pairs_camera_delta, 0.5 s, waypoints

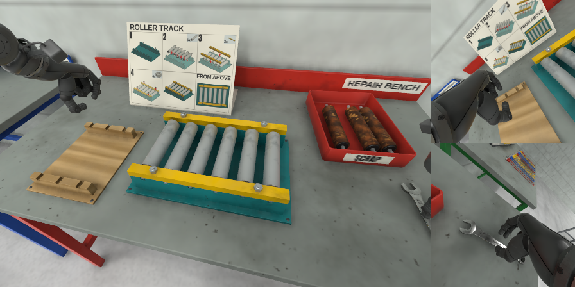R 479 155 431, 3 69 73, 98 13 -17, 27, tips 15 27 124, 24 68 125, 6 69 125, -10 40 65, -21 39 58. L -321 -99 515, 3 70 71, -19 70 -69, 17, tips 17 -24 107, 17 -70 108, 7 -43 74, -10 -40 66, -21 -39 59. Base. Camera 457, -3 -70 -71

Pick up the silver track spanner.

R: position x=+1 y=+5 z=+6 grip=+4 thumb thumb_x=+0 thumb_y=-3 thumb_z=+0 index index_x=+0 index_y=+2 index_z=+0 middle middle_x=+0 middle_y=+0 middle_z=+0 ring ring_x=+0 ring_y=+0 ring_z=+2 little little_x=+0 little_y=+0 little_z=+1 | L: position x=+0 y=+0 z=+0 grip=+1 thumb thumb_x=+1 thumb_y=+0 thumb_z=+0 index index_x=+0 index_y=+0 index_z=+0 middle middle_x=+0 middle_y=+0 middle_z=+0 ring ring_x=+0 ring_y=+0 ring_z=-1 little little_x=+0 little_y=+0 little_z=+0 | base forward=+0 left=+0 turn_left=+0.0
